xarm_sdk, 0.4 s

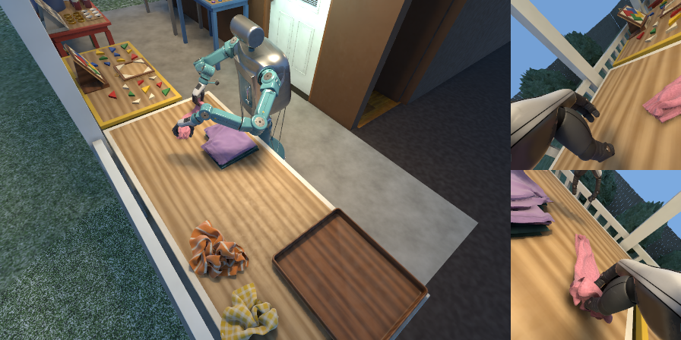R 462 -45 873, 1 0 -100, 95 31 1, 3, tips 16 38 125, 21 58 125, 4 53 127. L 654 269 933, 19 -8 -98, -90 39 -20, 54, tips 15 -12 125, 21 -81 125, 4 -81 125. Base. Camera 820 1421 1970, -31 -56 -77, -90 44 4
right.set_servo_cartesian([462.4, -45.4, 872.9, 179.5, 0.2, 108.1])
right.set_gripper_position(27)
right.move_thumb(15.7, 37.8, 125.3)
right.move_index(21.2, 58.3, 125.3)
right.move_middle(3.8, 53.5, 126.6)
left.set_servo_cartesian([653.9, 269.1, 932.5, -168.3, 0.2, -113.7])
left.set_gripper_position(482)
left.move_thumb(15.3, -12.1, 124.7)
left.move_index(21.0, -81.5, 125.3)
left.move_middle(3.9, -81.5, 125.2)
base.move(0.0, 0.0, 0.0)

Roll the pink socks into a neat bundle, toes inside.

right.set_servo_cartesian([486.8, -39.7, 903.3, 180.3, 0.0, 111.9])
right.set_gripper_position(0)
right.move_thumb(17.7, 65.3, 113.3)
right.move_index(20.4, 43.5, 119.2)
right.move_middle(4.5, 43.0, 120.8)
left.set_servo_cartesian([653.9, 269.1, 932.2, -168.3, 0.1, -113.7])
left.set_gripper_position(485)
left.move_thumb(15.3, -12.2, 124.7)
left.move_index(21.0, -81.6, 125.0)
left.move_middle(3.8, -81.1, 124.9)
